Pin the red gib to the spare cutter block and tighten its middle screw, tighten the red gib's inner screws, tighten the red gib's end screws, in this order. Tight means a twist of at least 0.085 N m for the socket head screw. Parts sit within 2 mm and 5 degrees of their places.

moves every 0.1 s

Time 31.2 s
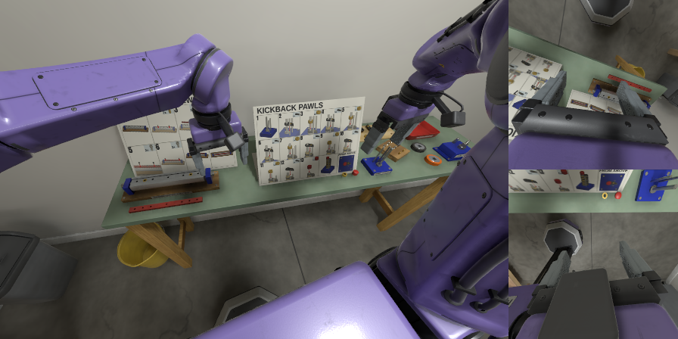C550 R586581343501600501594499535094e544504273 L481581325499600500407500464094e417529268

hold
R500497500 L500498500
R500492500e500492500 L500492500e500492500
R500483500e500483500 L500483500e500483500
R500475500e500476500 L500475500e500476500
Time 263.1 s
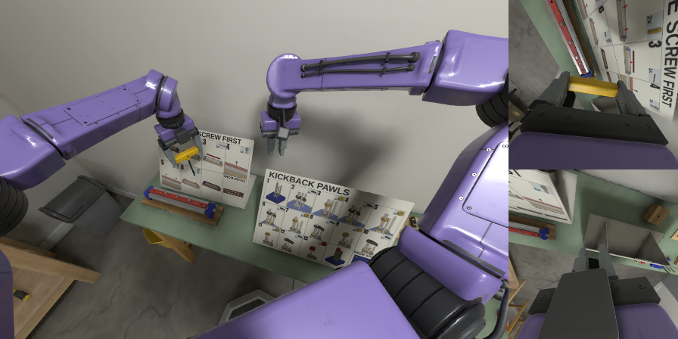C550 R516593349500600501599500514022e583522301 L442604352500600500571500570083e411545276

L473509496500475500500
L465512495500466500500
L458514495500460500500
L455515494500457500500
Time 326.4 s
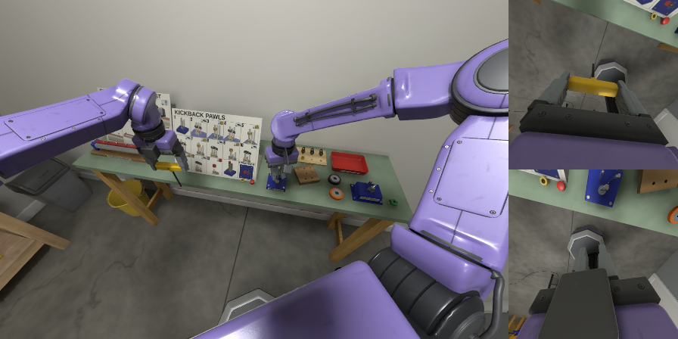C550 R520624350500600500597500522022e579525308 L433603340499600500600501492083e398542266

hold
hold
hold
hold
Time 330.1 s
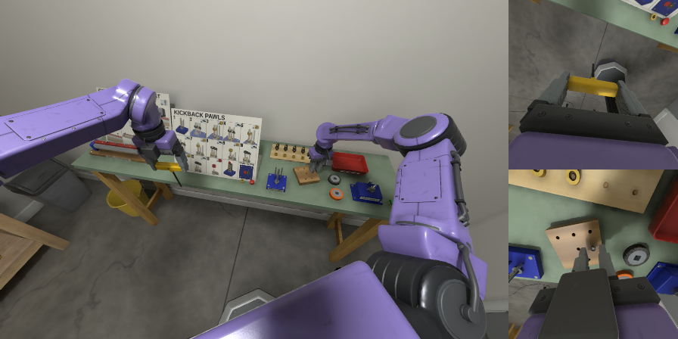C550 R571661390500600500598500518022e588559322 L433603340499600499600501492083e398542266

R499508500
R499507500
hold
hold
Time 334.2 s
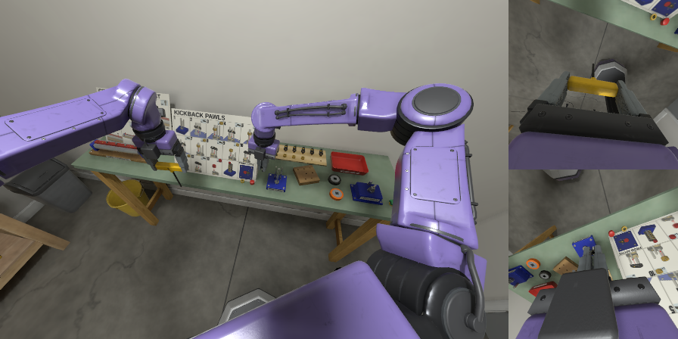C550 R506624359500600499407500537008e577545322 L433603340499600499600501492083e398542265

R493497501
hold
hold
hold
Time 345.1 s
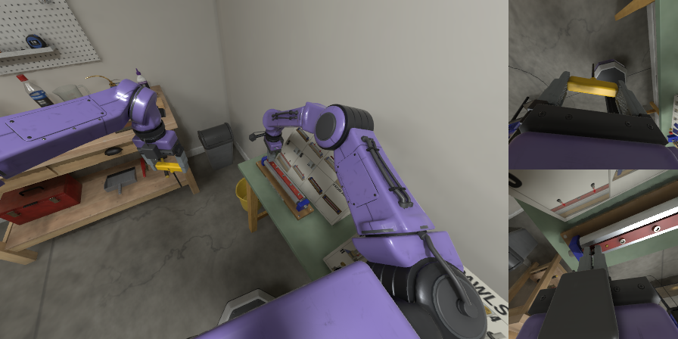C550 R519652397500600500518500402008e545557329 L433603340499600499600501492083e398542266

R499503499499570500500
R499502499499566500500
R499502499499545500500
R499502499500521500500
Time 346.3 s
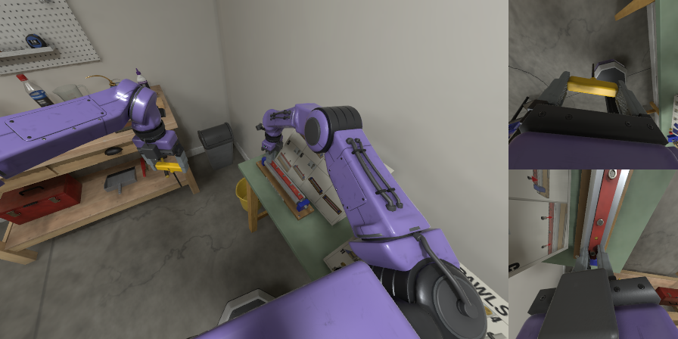C550 R519653396499600499438499421018e540556327 L433603340499600499600501492083e398542265

R500500500500463500500
R500500500500443500500e514502503
R501500500500433500500
R501500500500431501500
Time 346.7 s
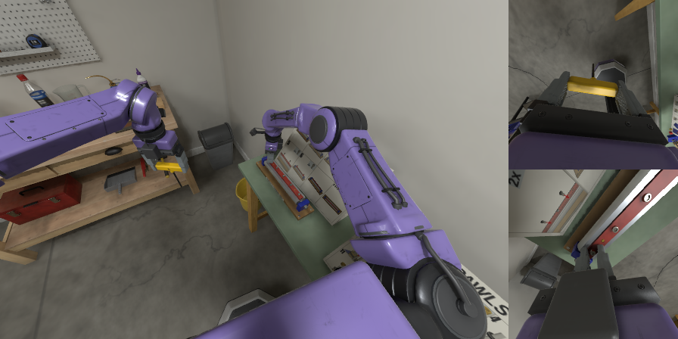C550 R519653396500600499494499400018e543557328 L433604340499600499600501492083e398542266

R500500500500431501500
R500499499500431501500
R500499499500431500500
R500500499500431500500e515506502
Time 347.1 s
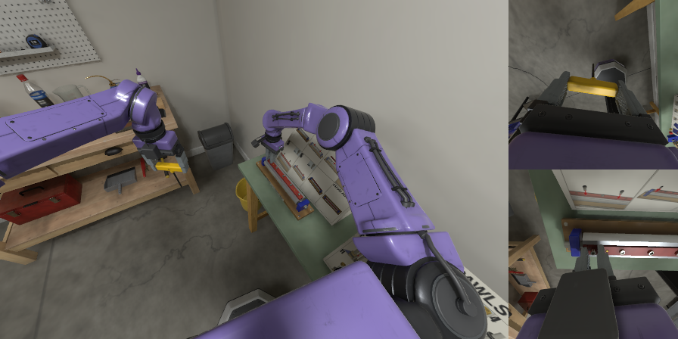C550 R519653397501600499575499433018e548558329 L433604340499600499600501492083e398542266

R500500500500432500500
R500500500500432501500
R500500500500431501500
R500500500500431500500
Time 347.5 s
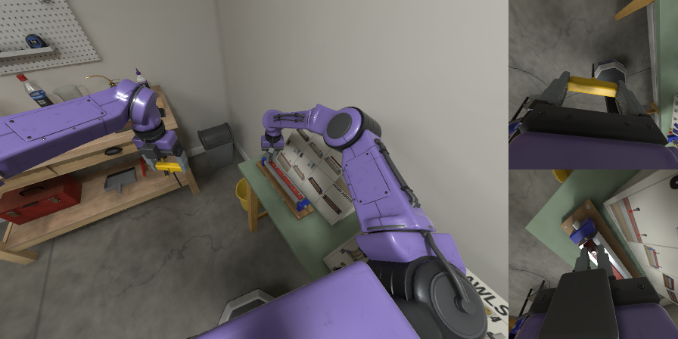C550 R519652398500600500599500516018e553561330 L433603340499600499600501492083e398542265

R500500500500431500500
R499500500500431500500e511511502
R500500500500431501500
R500501499500431501500
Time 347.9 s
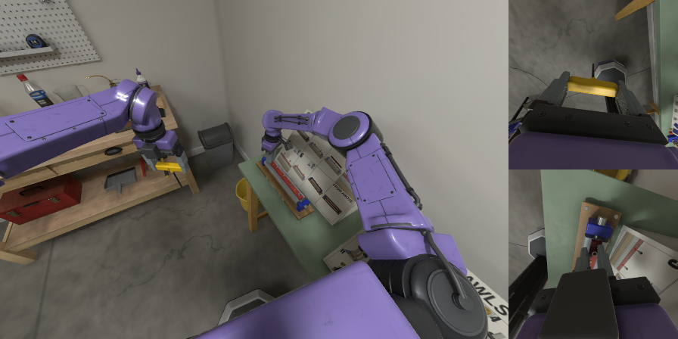C550 R518653398500600500558500581018e557564331 L433603340499600499600501492083e398542266

R501500500501431500500
R500500499501431500500
R499500500500432500500e507510500
R499500500500432500500
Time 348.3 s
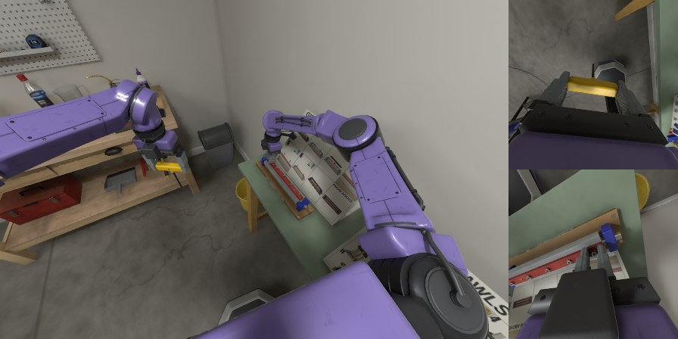C550 R517653397499600500463499593018e560567331 L433604340499600499600501492083e398542266

R501500500500431500500
R501499500500431501500
R500500500500431501500e508510499
R500500500500431500500
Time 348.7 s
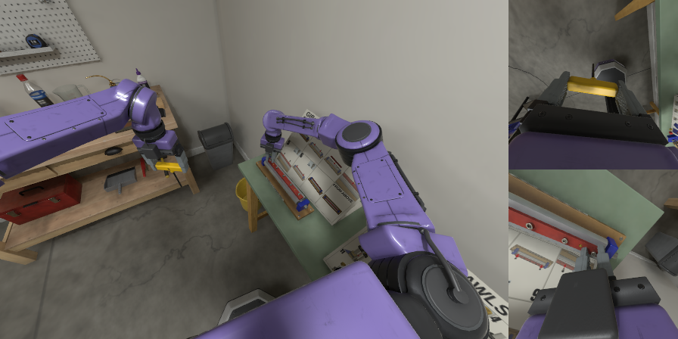C550 R518652396499600499404499529018e562570331 L433603340499600499600501492083e398542266

R500500500500431500500
R500500500500431500500
R500500500500431501500e506509500
R500500500500445501500
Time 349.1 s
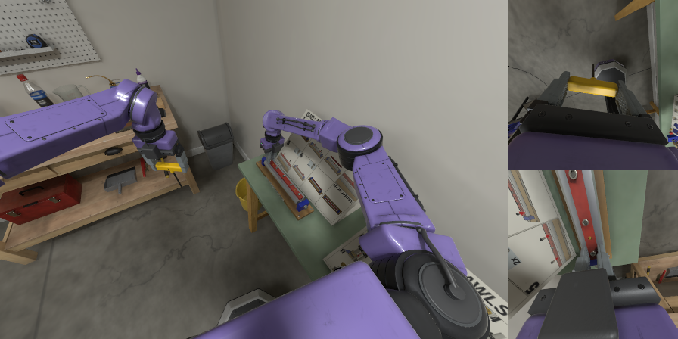C550 R519652396500600499417499444018e564573331 L433603340499600499600501492083e398542266

R500500500500469501500
R500499500501489500500
hold
R499500500500500500500
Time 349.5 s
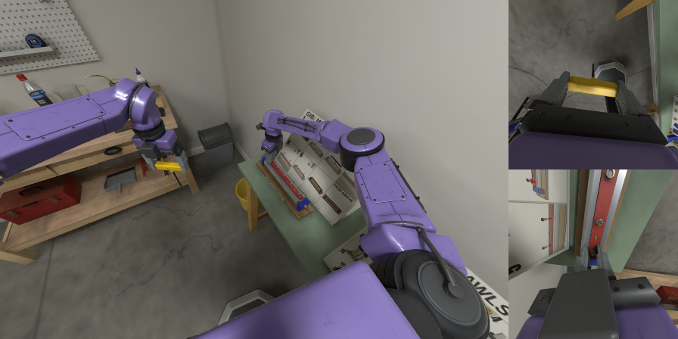C550 R519652396500600499436499423018e565574331 L433603340499600499600501492083e398541265

R500500500
hold
hold
R500499500500500500482
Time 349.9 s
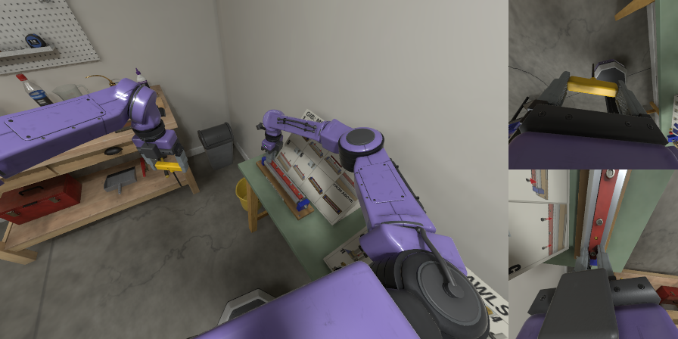C550 R519652396499600499436499423018e564574331 L433603340499600499600501492083e398541265

hold
hold
hold
R499500499500513500500
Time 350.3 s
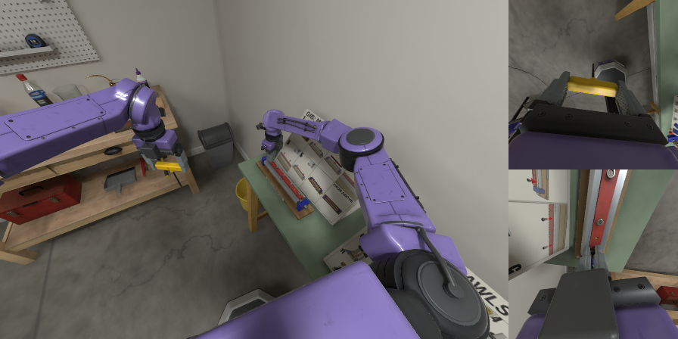C550 R519652396500600499436499423008e564574331 L433603340499600499600501492083e398541265

R499500499500537500500
R499500499500558500500e498494500
R499500499500567500500
R499500499500569500500
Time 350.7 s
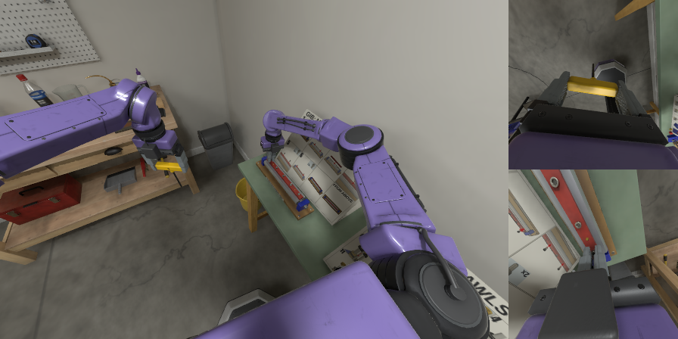C550 R518652396499600500401499485008e563572331 L433603340499600499600501492083e398542265

R499500499500569500500
R500500499499569500500e495492500
R500500499499569500500
R500500499499569499500
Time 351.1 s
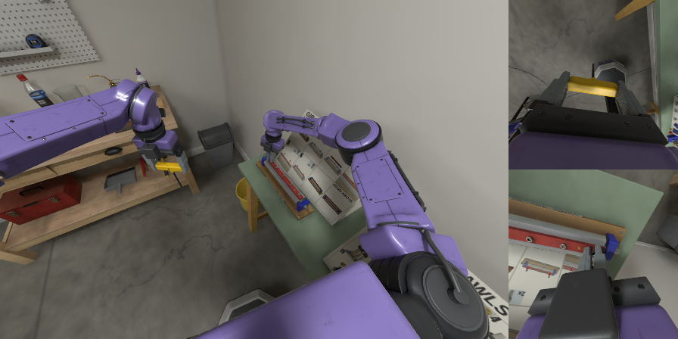C550 R518653397499600500427499568008e562569331 L433603340499600499600501492083e398542265

R500500499500569499500e494493500
R500500499500569499500
R500500499500569500500
R500500499499569500500
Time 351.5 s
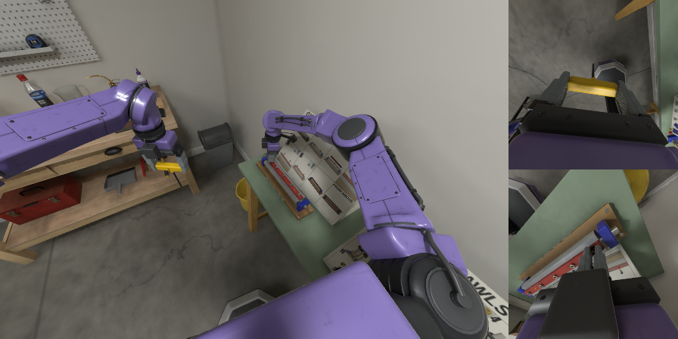C550 R518653398500600501507499600008e559566331 L433603340499600499600501492083e398542265

R500500499499568500500
R499500499499568500500e492494499
R499500499500569500500
R500500499500569500500
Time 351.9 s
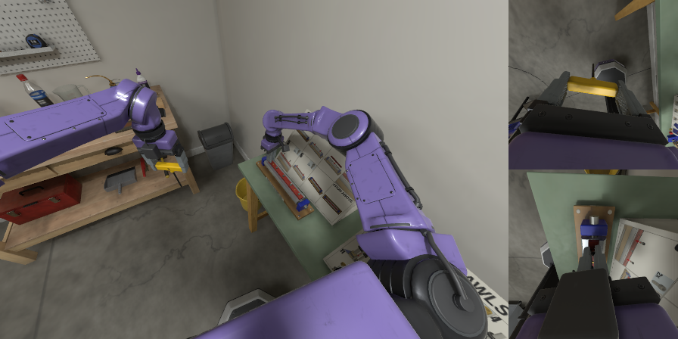C550 R518653398500600501582500557008e556563330 L433603340499600499600501492083e398542265

R500500499500569500500
R500500499499569499500e489494498
R500500499499569499500
R500500499499569500500
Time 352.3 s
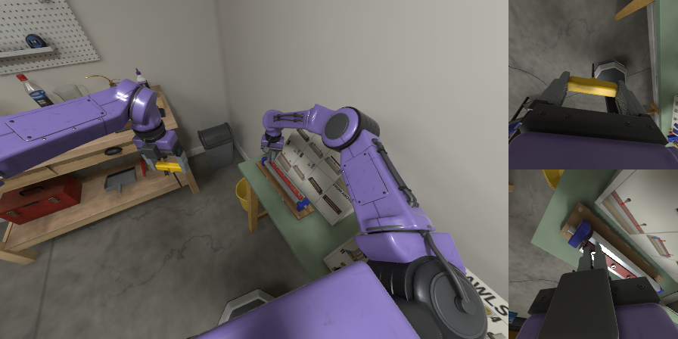C550 R519653398501600500598499483008e551560330 L433603340499600499600501492083e398542265

R499500499500569500500
R499501499500569500500
R499501499500568499500e489496497
R500501499500568499500
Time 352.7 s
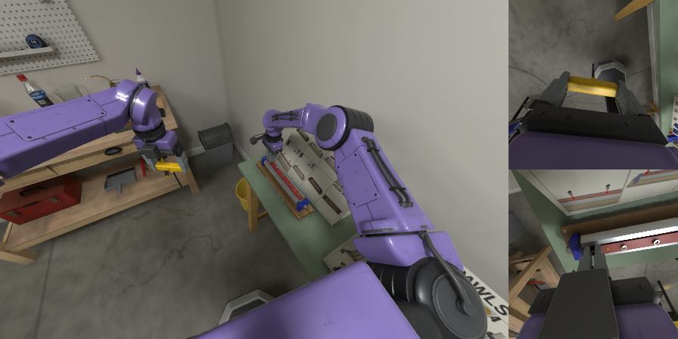C550 R519653397500600499548499412008e546558329 L433603340499600499600501492083e398542266

R500500499500568500500
R500500499500569500500
R500500499500569500500
R500500499500556499500
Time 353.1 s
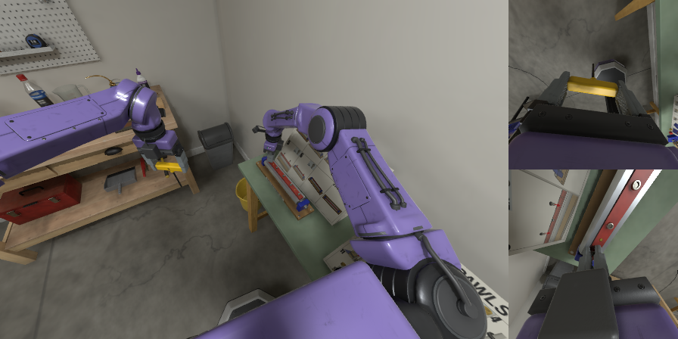C550 R519653396499600499453499412008e542556328 L433603340499600499600501492083e398542265

R500500499500532500500
hold
hold
hold
R500500499499500500514
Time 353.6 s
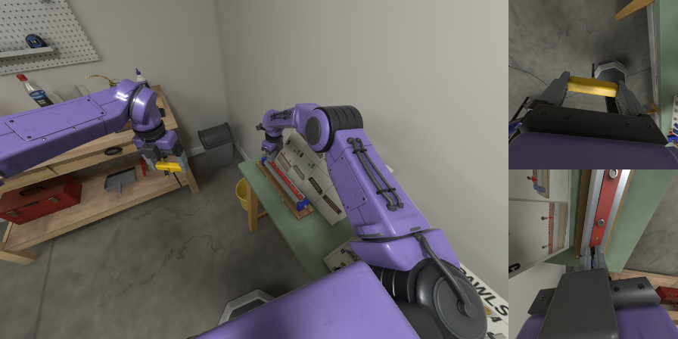C550 R519653396499600499438499422008e540556327 L433603340499600499600501492083e398542265

R500500499499500500510
hold
hold
R500500500500486500500
